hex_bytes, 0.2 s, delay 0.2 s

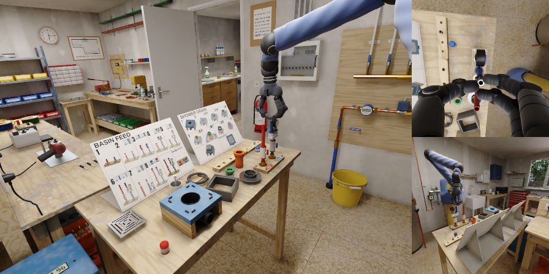R 304 315 1039, 6 100 -2, 74 -6 -67, 0, tips 0 -14 159, 15 13 161, -15 3 157. Base. Camera 560, -2 35 94, 100 7 0

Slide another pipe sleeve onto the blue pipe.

7FC7F982E800800800FFF800800800800800800800800800800800800
